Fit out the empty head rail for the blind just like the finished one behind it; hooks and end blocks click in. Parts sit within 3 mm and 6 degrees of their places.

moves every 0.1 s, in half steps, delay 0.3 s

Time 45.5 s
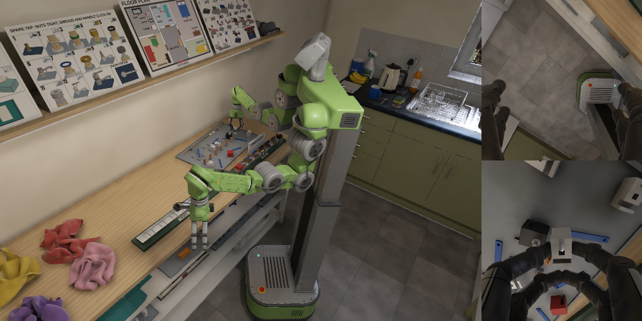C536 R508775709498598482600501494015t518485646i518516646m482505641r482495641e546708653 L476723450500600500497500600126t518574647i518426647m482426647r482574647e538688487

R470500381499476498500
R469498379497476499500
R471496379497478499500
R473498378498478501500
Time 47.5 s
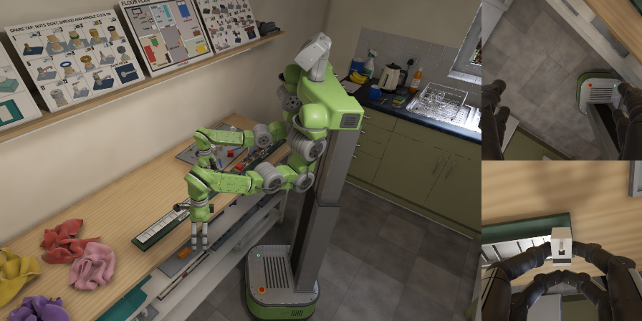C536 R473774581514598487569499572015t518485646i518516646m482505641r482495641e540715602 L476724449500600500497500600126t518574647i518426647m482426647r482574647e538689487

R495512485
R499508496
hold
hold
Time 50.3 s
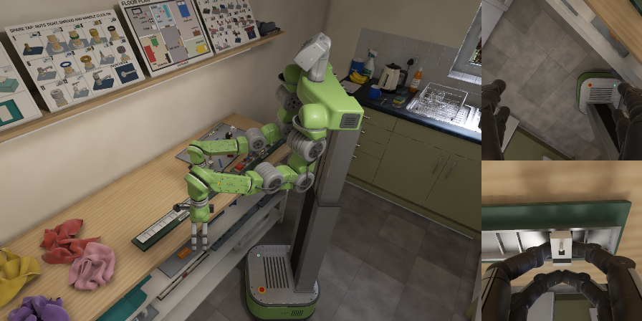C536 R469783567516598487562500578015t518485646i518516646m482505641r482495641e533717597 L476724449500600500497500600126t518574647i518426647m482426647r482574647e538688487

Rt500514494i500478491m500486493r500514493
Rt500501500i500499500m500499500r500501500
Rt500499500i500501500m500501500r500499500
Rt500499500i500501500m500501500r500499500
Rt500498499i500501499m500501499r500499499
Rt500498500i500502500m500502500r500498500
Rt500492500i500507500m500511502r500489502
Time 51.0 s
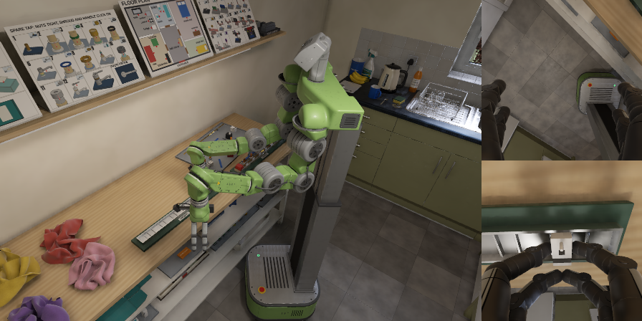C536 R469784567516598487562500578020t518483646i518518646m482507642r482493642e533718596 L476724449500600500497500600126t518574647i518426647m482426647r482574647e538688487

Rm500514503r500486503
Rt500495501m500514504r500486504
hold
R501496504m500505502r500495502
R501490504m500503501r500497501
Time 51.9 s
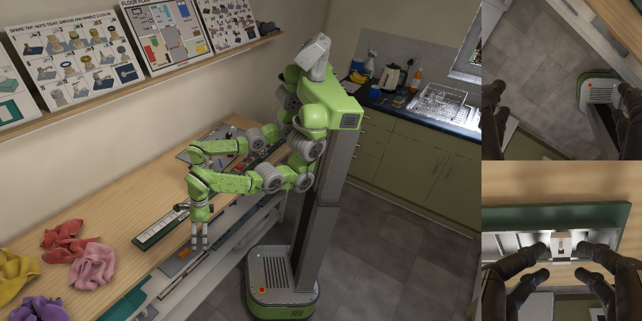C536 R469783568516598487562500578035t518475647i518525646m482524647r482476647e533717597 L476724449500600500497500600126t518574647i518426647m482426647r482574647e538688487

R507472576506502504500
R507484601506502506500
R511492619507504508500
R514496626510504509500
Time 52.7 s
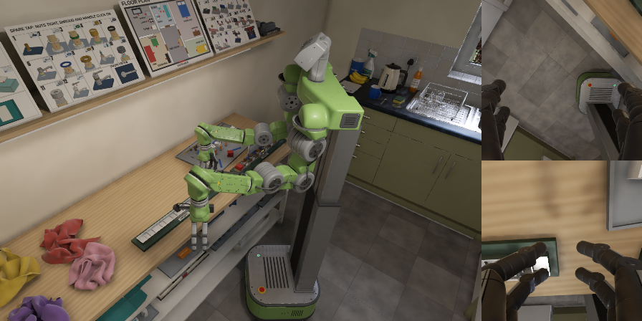C536 R471773597508599492564501576035t518475647i518525646m482525647r482475647e543715606 L476724449500600500497500600126t518574647i518426647m482426647r482574647e538688487

R506510591509502508500
R506514568506502506500
R506516542
R505514520503500501500
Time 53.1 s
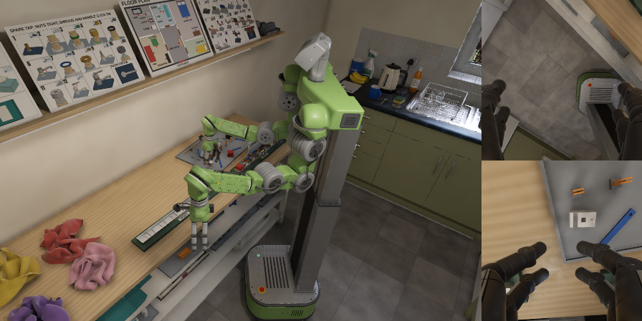C536 R473774625501600497567501574035t518475647i518525646m482525647r482475647e548716611 L476724449500600500497500600126t518574647i518426647m482426647r482574647e538688487

R504508505
hold
R502500499
hold
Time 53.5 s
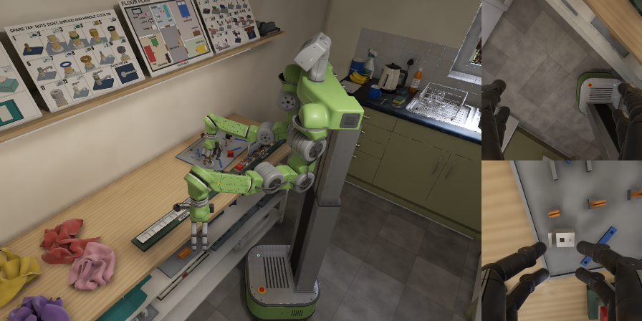C536 R474777632499600499567501574035t518475647i518525646m482525647r482475647e549717613 L476724449500600500497500600126t518574647i518426647m482426647r482574647e538688487

hold
R502508499t500495500i500505500m500506500r500494500
R504520499t500492500i500508500m500508500r500492500
R504530499i500507500
R502536499501502502500e502508499
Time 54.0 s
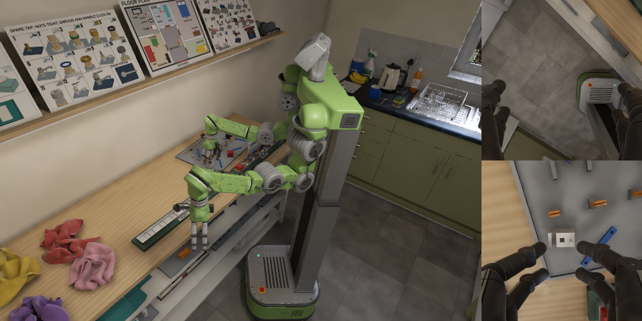C536 R474777632499600500567501574035t518475647i518525646m482525647r482475647e549718613 L476724449500600500497500600126t518574647i518426647m482426647r482574647e538688487

R503530501
R504520501m500501500
hold
hold
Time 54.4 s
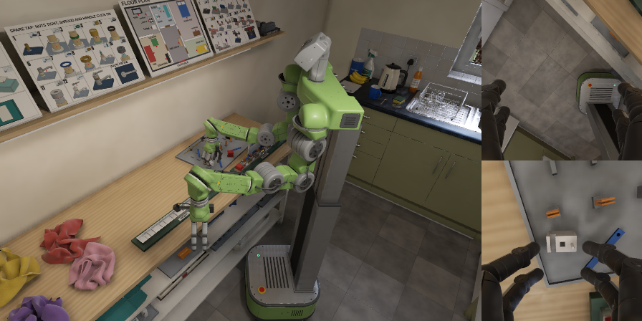C536 R474784632499600500568501574049t518467647i518532646m482532647r482468647e550720613 L476724449500600500497500600126t518574647i518426647m482426647r482574647e538688487

R501498502
hold
Rt500503500i500497500m500497500r500503500
Rt500509500i500492500m500491500r500509500
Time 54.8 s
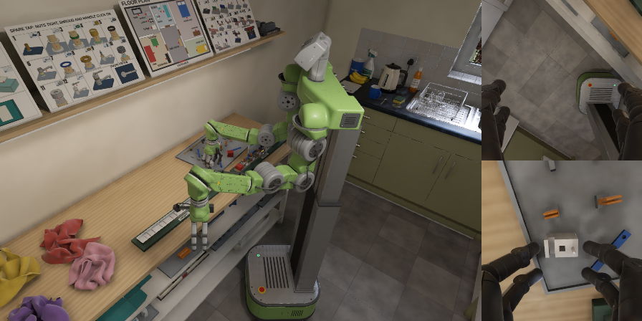C536 R474786632498600500568501573050t518467647i518533646m482533647r482467647e550720613 L476724449500600500497500600126t518574647i518426647m482426647r482574647e538688487

Rt500512500i500488500m500488500r500512500
Rt500511500i500488500m500489500r500511500
Rt500507498i500489497m500489497r500511497
Rt500518493i500474490m500477490r500523490
Rt500527487i500461480m500467481r500533481
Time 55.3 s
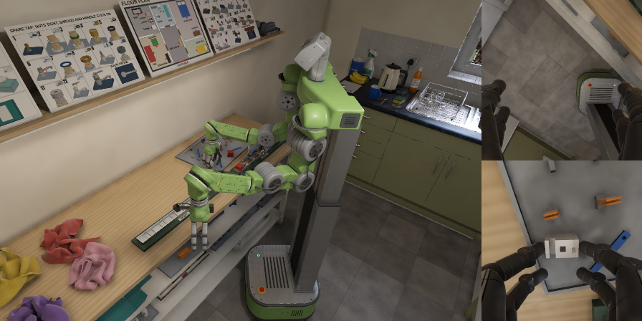C536 R474786632498600500568501573035t518475647i518526647m482524647r482476647e550720613 L476724449500600500497500600126t518574647i518426647m482426647r482574647e538688487

Rt500525488i500465483m500475486r500525486
Rt500527488i500463483m500484492r500516492
Rt500525490i500464484m500486494r500514494
hold
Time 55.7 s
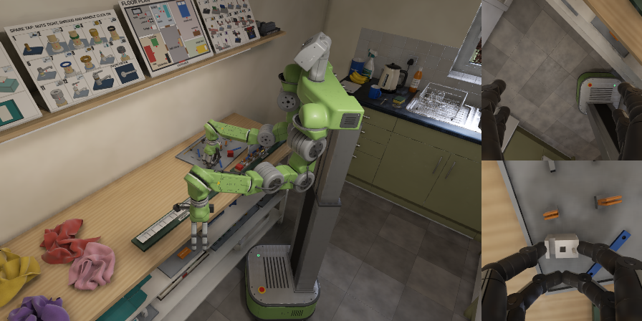C536 R474786632498600500568501573031t518477646i518524646m482505639r482495639e550720613 L476724449500600500497500600126t518574647i518426647m482426647r482574647e538688487

Ri500465485m500486494
R503494501t500524491i500466486m500487494r500513494
R503486501t500523492i500468487m500488495r500512495
R502474499t500522492i500469487m500489495r500511495
R501464496500496500500t500520492i500470488m500491495r500509495
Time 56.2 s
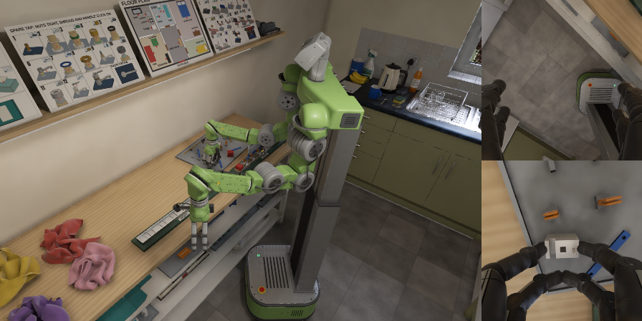C536 R474786632498600500568501573031t518477646i518525646m482505641r482495641e550720613 L476724449500600500497500600126t518574647i518426647m482426647r482574647e538688487

R496460482499488498500t500519493i500472489m500493496r500507496
R490462463499480498500t500517494i500474491m500495497r500506497
R480470437500466500500i500475491m500495498r500505498
R475480415500454500500t500516494i500476491m500496498r500504498
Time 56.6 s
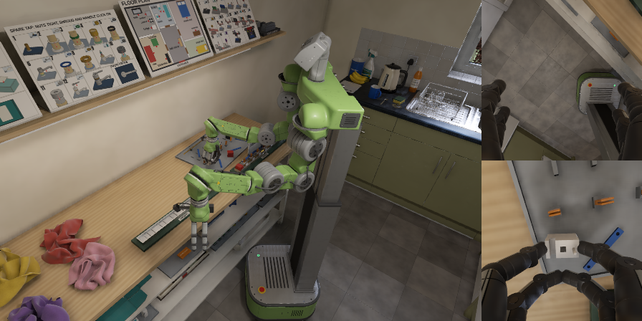C536 R474780631498600500566501575032t518477647i518525647m482506641r482494641e550719612 L476724449500600500497500600126t518574647i518426647m482426647r482574647e538688487

R470490400500446500500t500516495i500476492
R467496393498440501500m500496498
R467496391498438501500
R467494391498438501500
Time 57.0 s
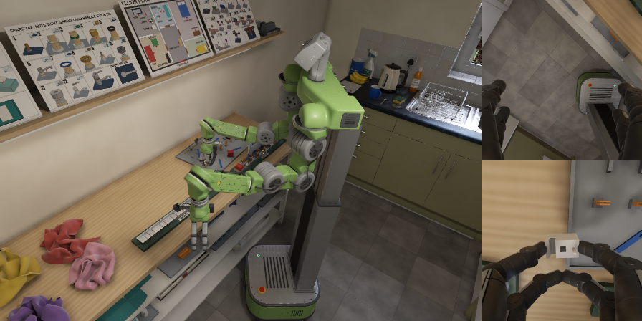C536 R469775616499600500543500590032t518477647i518525647m482506641r482494641e547716610 L476724449500600500497500600126t518574647i518426647m482426647r482574647e538688487

R467496391498440501500t500516495i500477493m500497499r500503499
R467500391498438501500i500478493
R469500390498438501500t500515495r500502499
R470500388498438501500i500479493m500498499r500502499
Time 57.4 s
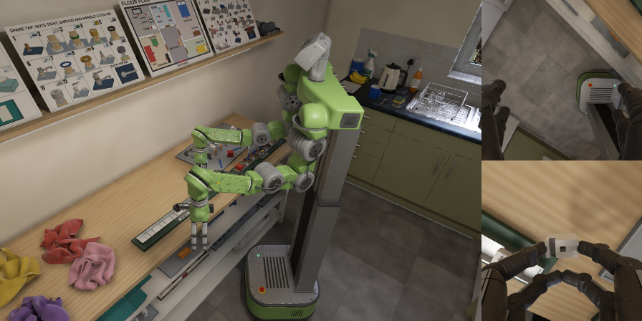C536 R461774592499600500498500600032t518477647i518525647m482506641r482494641e540713604 L476724449500600500497500600126t518574647i518426647m482426647r482574647e538688487

R469500386498438501500t500514495r500501499
R469502386498440501500t500513496i500480494m500499500r500501500
R473506402496448501500
R478508425496458501500
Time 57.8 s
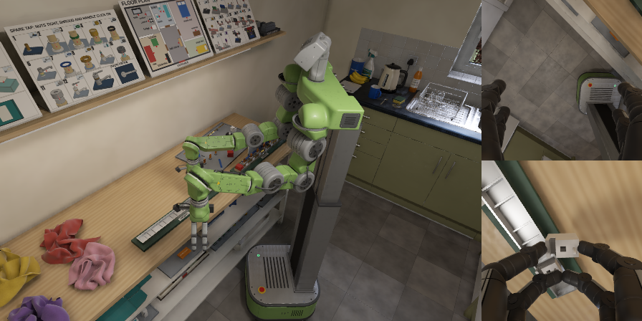C536 R455774570500600500458500591032t518477647i518525647m482507642r482494642e529709594 L476724449500600500497500600126t518574647i518426647m482426647r482574647e538688487

R486512452497470503500
R493516473497482503500e485506482
R499514490i500481494m500499500r500501500
R500508500498498501500
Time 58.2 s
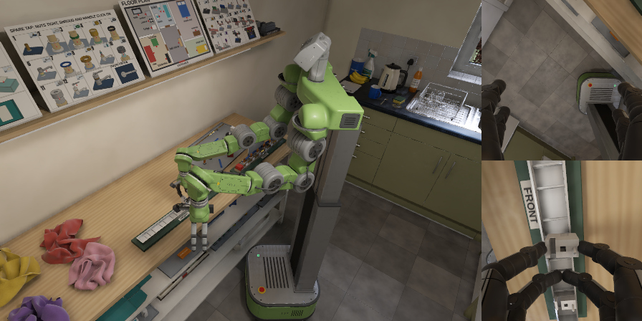C536 R448776547501600500425501566032t518477647i518525647m482507642r482493642e518704582 L476724449500600500497500600126t518574647i518426647m482426647r482574647e538688487

R501502502
Rt500512496m500500499r500500499
hold
Ri500482495m500501500
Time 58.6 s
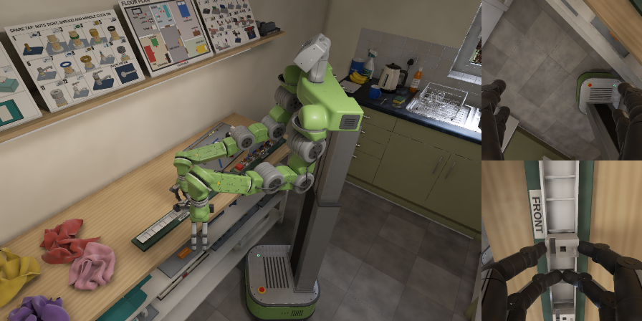C536 R447779545500600499421501562032t518477647i518525647m482507643r482493643e516704579 L476724449500600500497500600126t518574647i518426647m482426647r482574647e538689487

Rt500513496i500481494m500499500r500501500
R504500507t500514495i500479493m500497499r500503499
R507502508503502501500t500515495i500478492m500496498
R506502506i500478493
R505504502500500500500t500514495i500479493m500498499
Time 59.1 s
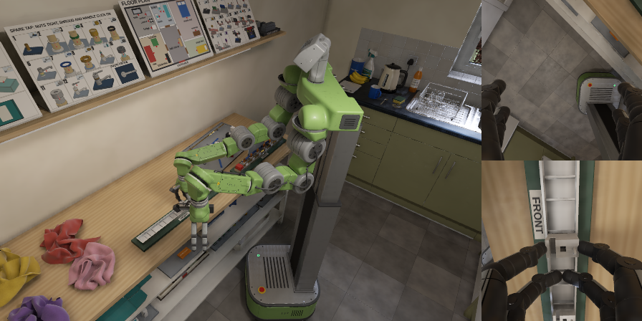C536 R447779544500600499421501562033t518477647i518525647m482508642r482493642e516705580 L476724449500600500497500600126t518574647i518426647m482426647r482574647e538689487

R503508501r500502499
R503510501
R503510501
R503510501
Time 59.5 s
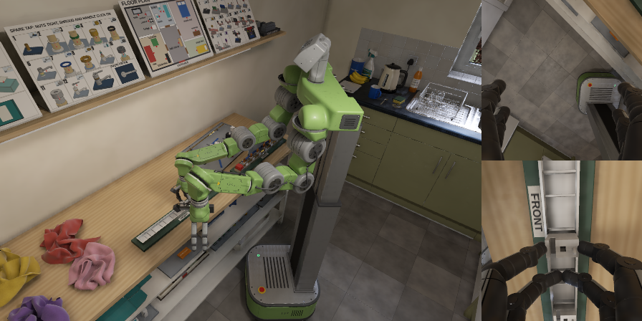C536 R448781545500600500422500562032t518477647i518525647m482507642r482493642e517705580 L476724449500600500497500600126t518574647i518426647m482426647r482574647e538689487

R503510503
R503510503
hold
hold
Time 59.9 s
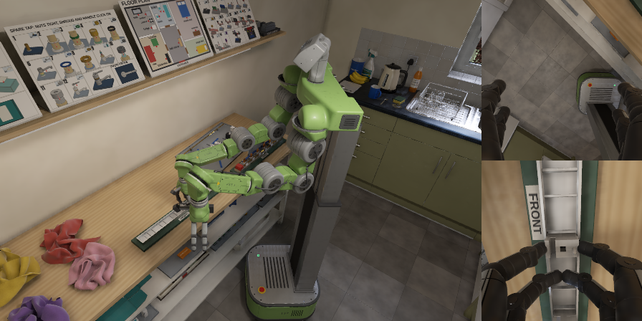C536 R448783545500600500422500562032t518477647i518525647m482507642r482493642e516706580 L476724449500600500497500600126t518574647i518426647m482426647r482574647e538689487

Rt500515495i500477492m500496498r500504498
hold
R501498502500500500500
hold
hold
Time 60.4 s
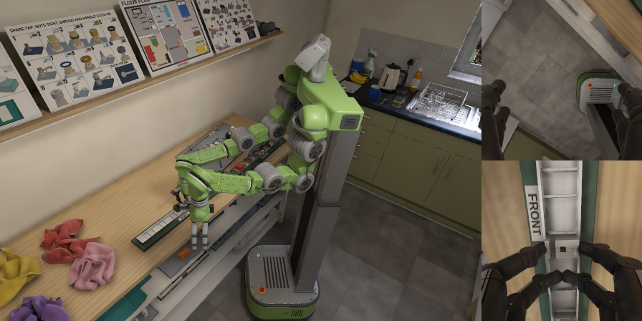C536 R448784545500600499422500562032t518477647i518525647m482507642r482493642e516707580 L476724449500600500497500600126t518574647i518426647m482426647r482574647e538689487

R503500503
hold
Rt500508498i500488497m500498500r500502500
Rt500499500i500499500m500499500r500501500
Ri500501500m500501500r500499500
Rt500499500i500501500m500502500r500498500
Rt500498500i500502500m500503500r500497500
Rt500497500i500502500m500503500r500497500
Rt500491500i500508500m500516503r500484503
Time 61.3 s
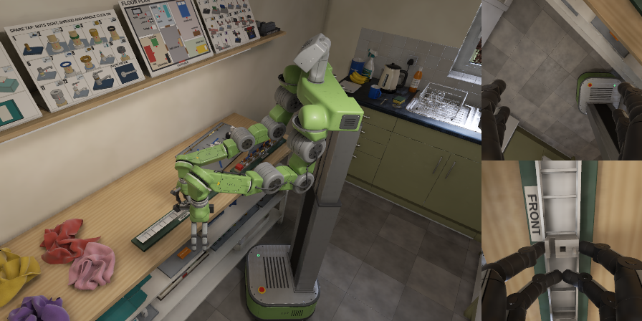C536 R448784545500600499422500562036t518475647i518527647m482507642r482493642e516707580 L476724449500600500497500600126t518574647i518426647m482426647r482574647e538689487

Rt500493500m500519504r500481504
Rt500497500i500504500m500518504r500482504
Ri500500499m500511502r500488502
Rm500506501
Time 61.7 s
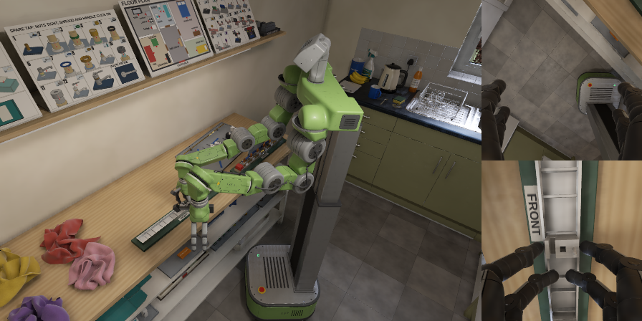C536 R448784545500600500422500562046t518469647i518531647m482516643r482485643e516707580 L476724449500600500497500600126t518574647i518426647m482426647r482574647e538689487

hold
R503496503m500502500r500498500
R505492502
R506482506m500501500
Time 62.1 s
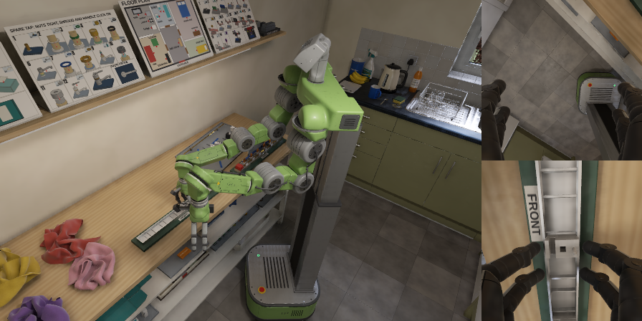C536 R448784545500600500422500562049t518468647i518533646m482530646r482470646e516707580 L476724449500600500497500600126t518574647i518426647m482426647r482574647e538689487

R505468509500502500500
R508460525500508500500
R514460546500514500500
R523472573502522499500
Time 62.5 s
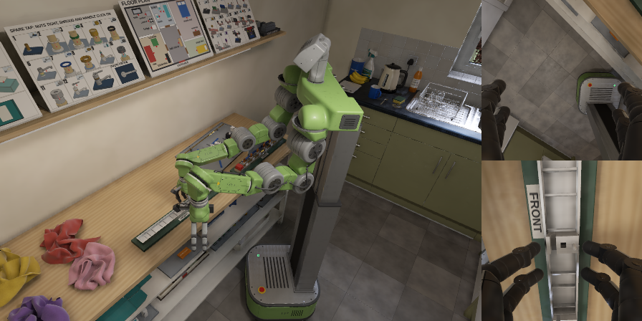C536 R448782545500600499422500562048t518468647i518532646m482531646r482469646e517706580 L476724449500600500497500600126t518574647i518426647m482426647r482574647e538689487

R531486597501530497500
R538498612499536498500
R540502617500538500500
R542502621502540499500
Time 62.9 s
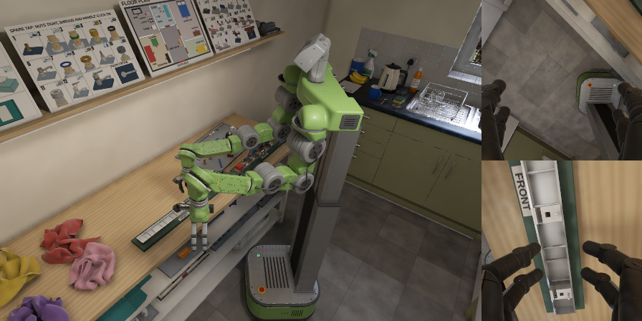C536 R451774554499600500428500570048t518468647i518532646m482531646r482468646e523707586 L476724449500600500497500600126t518574647i518426647m482426647r482574647e538688487

R539502620501540497500
R538502622501540497500
R538500624502540499500
R539500626502540499500
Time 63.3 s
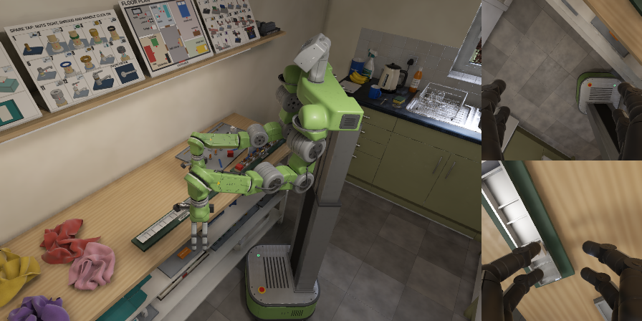C536 R460774582499600499453500588048t518468647i518532646m482532646r482468646e535712598 L476724449500600500497500600126t518574647i518426647m482426647r482574647e538688487

R539500626501540497500
R538500624501538497500
R538500622502538499500
R540500622502540499500
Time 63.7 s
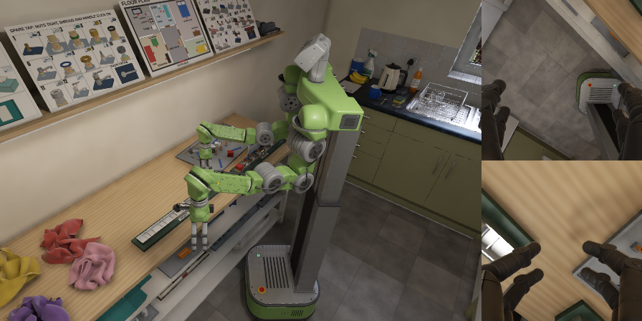C536 R468774608499600499481501598048t518468647i518532646m482532646r482468646e545715607 L476724449500600500497500600126t518574647i518426647m482426647r482574647e538689487

R540500622502540499500
R540502622502540499500
R538502622502538499500
R538502624502538499500e491494535
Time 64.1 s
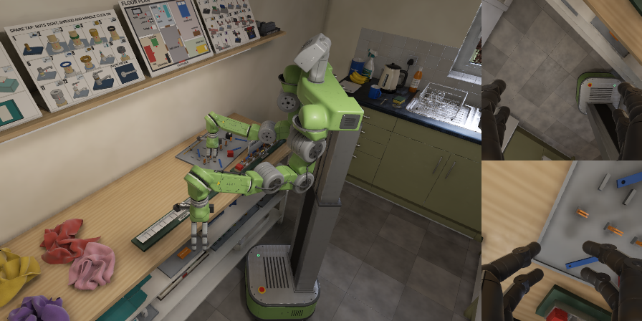C536 R476774634499600499510501599048t518468647i518532646m482532646r482468646e551715612 L476724449500600500497500600126t518574647i518426647m482426647r482574647e538689487

R538500624502538499500e488492540
R540500622502536499500e486492545
R540500622502530499500
R540500622502522499500
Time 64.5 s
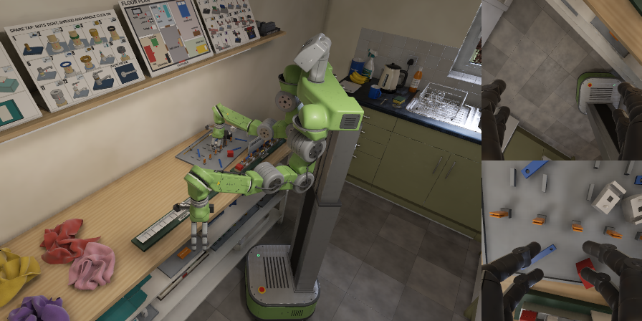C536 R484774660499600499538502593048t518468647i518532646m482532646r482468646e551715619 L476724449500600500497500600126t518574647i518426647m482426647r482574647e538689487

R539502620502514499500
R537502620502508499500
R538502622
R540502622
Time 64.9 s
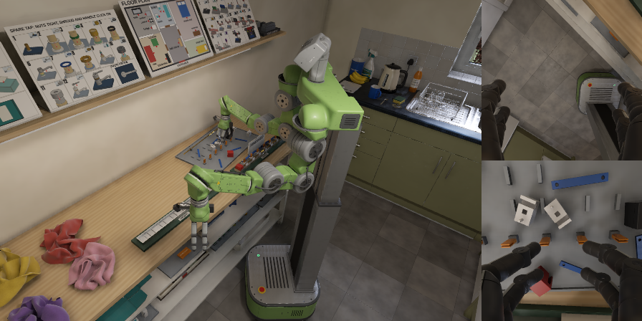C536 R492774686499600499555502583048t518468647i518532646m482532646r482468646e548713630 L476724450500600500497500600126t518574647i518426647m482426647r482574647e538689487

R540500622503500501500
R540500617
R541502607
R537506589
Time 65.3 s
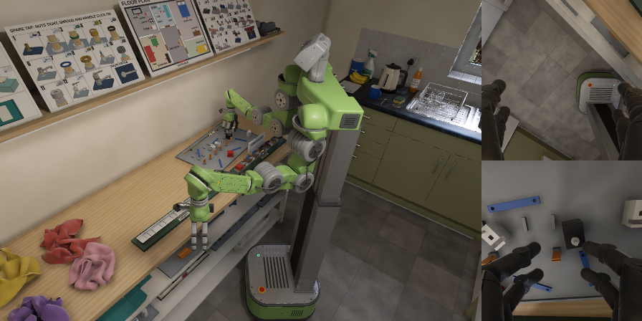C536 R500775711499600498557502582048t518468647i518532646m482532646r482468646e544709646 L476724450500600500497500600126t518574647i518426647m482426647r482574647e538689487

R527508565e498490549 Le498498501
R516510539e498500530
R506510517e498502513
R502506506e499502503
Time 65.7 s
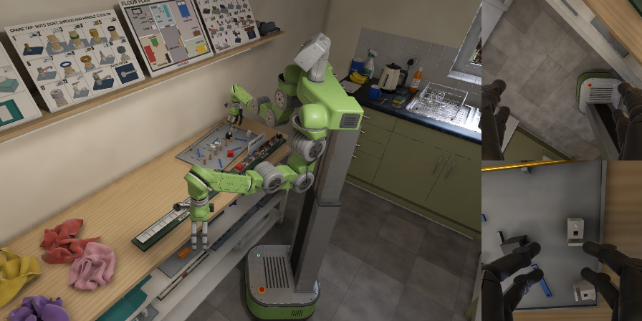C536 R508777733499600498557502582048t518468647i518532646m482532646r482468646e543703663 L476724450500600500497500600126t518574647i518426647m482426647r482574647e538689487

Re500502500
hold
hold
hold
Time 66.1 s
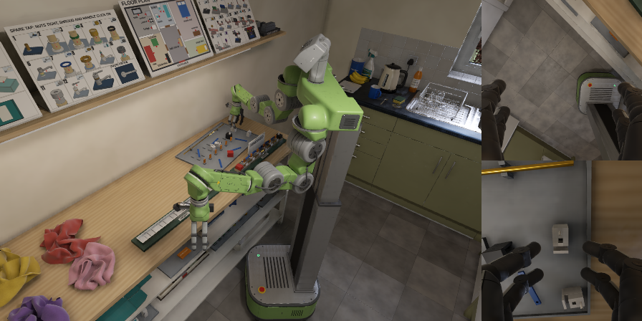C536 R509779736499600499557501582048t518468647i518532646m482532646r482468646e543702668 L476724450500600500497500600126t518574647i518426647m482426647r482574647e538689487

hold
R501496496
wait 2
R503498497
hold
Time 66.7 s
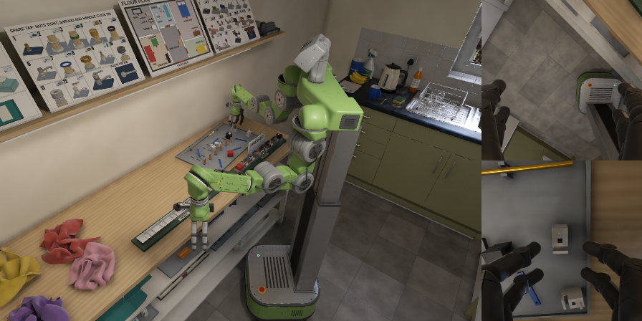C536 R509779736499600500557501582048t518468647i518532646m482532646r482468646e543703667 L476724450500600500497500600126t518574647i518426647m482426647r482574647e538689487

hold
R501506497t500506499i500496500m500495500r500504500e497488503
R499516498
R499526498i500496500r500504500
R501534497t500500501i500499500m500499500r500500501
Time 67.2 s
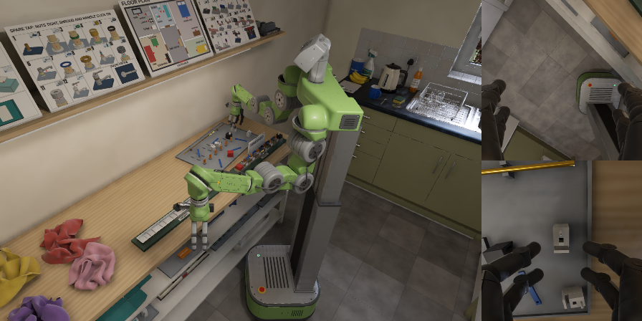C536 R509779736499600500557501582048t518468647i518532646m482532646r482468646e543703667 L476724450500600500497500600126t518574647i518426647m482426647r482574647e538689487

R502528499t500505499i500493499m500493498r500507499
R502518499t500501500i500499500m500499500r500502500
R504508499t500504499i500495499m500495499r500505499
Rt500498501i500500501m500502501r500499501
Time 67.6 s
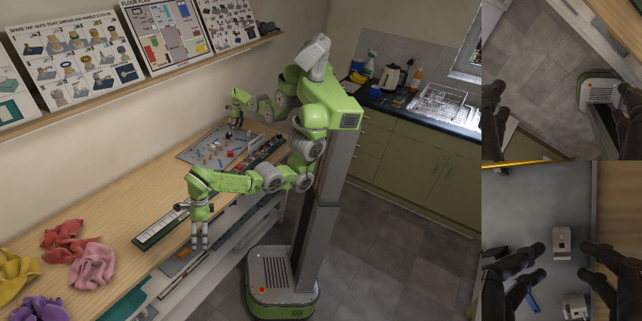C536 R509785736499600499557501582039t518474646i518529646m482527646r482472646e542702668 L476724450500600500497500600126t518574647i518426647m482426647r482574647e538688487

hold
R501498497i500501501
Rt500499500r500499500
Rt500504500i500497500m500498500r500503500
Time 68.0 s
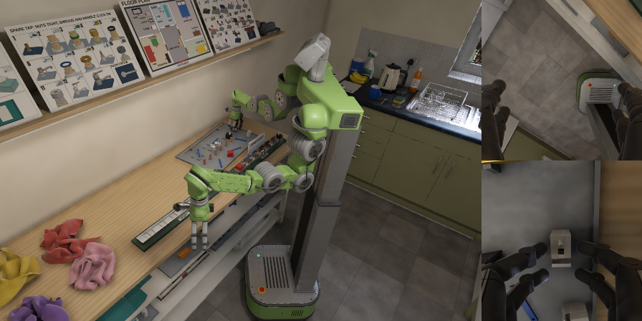C536 R509787736499600500557501582033t518476646i518525646m482524646r482475646e542703669 L476724450500600500497500600126t518574647i518426647m482426647r482574647e538688487

Rt500509500i500491500m500492500r500509500
Rt500513500i500488500m500488500r500513500
Rt500511500i500488500m500488500r500512500
Rt500506500i500494500m500495500r500506500
R503498497500502500500t500500499i500500499m500495500r500504500
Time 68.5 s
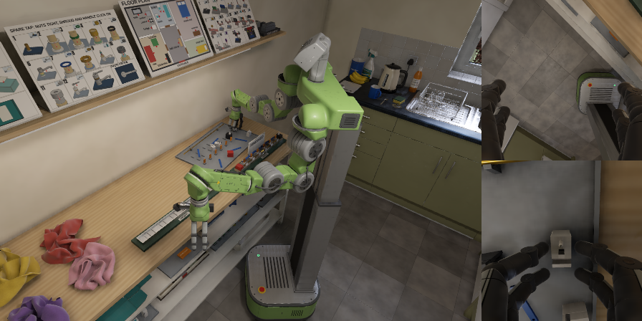C536 R509787736499600500557501582025t518480647i518521647m482522646r482479647e542703669 L476724450500600500497500600126t518574647i518426647m482426647r482574647e538688487

Rt500513494i500482492m500487494r500514493
Rt500522489i500470485m500475487r500526486
Rt500525488i500466482m500474484r500527483
Rt500523489m500479488r500521488
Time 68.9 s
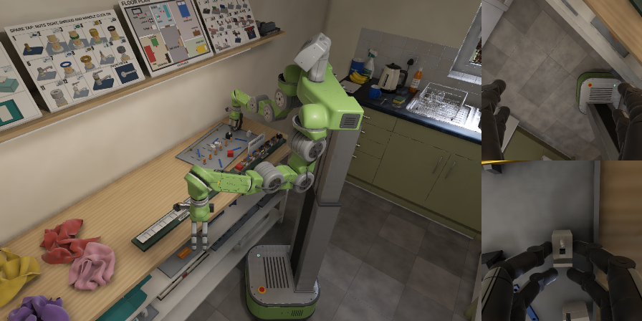C536 R509787736499600500558501582019t518484648i518519648m482513647r482488647e542703669 L476724450500600500497500600126t518574647i518426647m482426647r482574647e538688487

hold
Rm500480489
Ri500467483
hold
R502490499
R502480499e502504495
R502470495e504510488
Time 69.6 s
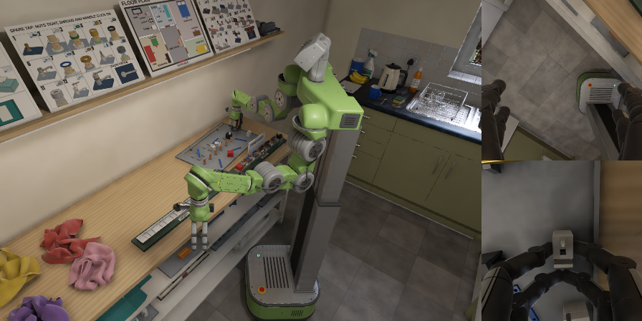C536 R509787736499600500558501582016t518486647i518518647m482506643r482495643e542703669 L476724450500600500497500600126t518574647i518426647m482426647r482574647e538688487

R501460489e505510484
R497454473
R492456452
R485464425
